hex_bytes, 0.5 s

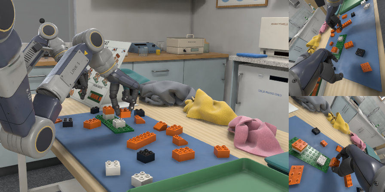R -56 259 962, 0 100 0, 90 0 44, 11, tips 15 28 125, 16 63 126, 7 45 63, -10 42 56, -21 42 51. L -239 250 1124, 0 100 0, -94 0 34, 27, tips 15 -18 124, 15 -76 125, 6 -44 75, -10 -40 66, -22 -40 60. Base. Camera 338, 0 22 98, 100 -2 0

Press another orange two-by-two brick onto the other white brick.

A168238997F87FF7DFFFF800800800800800800800800800800800800800800800800800800800800800B80800800800800800800800800800800800800800800800800800800
